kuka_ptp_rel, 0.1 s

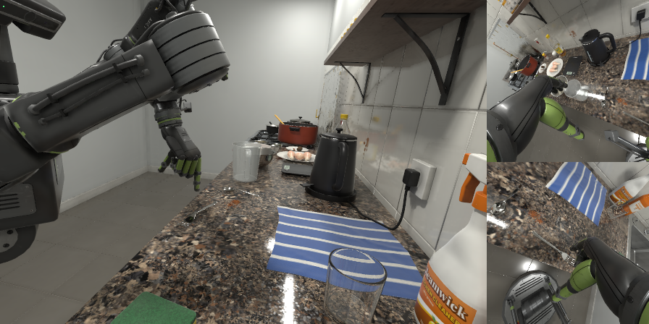R joints 122 27 -104 120 105 -96 141, 359 -96 106, -19 20 -96, 55 -79 -28, 72, tips 15 -12 123, 16 105 124, 6 43 75, -10 40 66, -21 39 60. L joints 128 11 -75 67 -96 105 -124, 492 20 388, 0 0 -100, -100 0 0, 96, tips 15 12 123, 21 -106 124, 4 -106 125, -13 -107 122, -28 -104 102. Torso joints 351. Camera 156 -690 321, 55 80 -26, 83 -55 6

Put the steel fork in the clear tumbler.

R: PTP_REL {A1 1.87, A2 -1.01, A3 -2.40, A4 -0.04, A5 -1.09, A6 0.30, A7 0.23}
L: PTP_REL {A1 -0.04, A2 0.03, A3 -0.01, A4 0.10, A5 -0.01, A6 -0.02, A7 0.07}
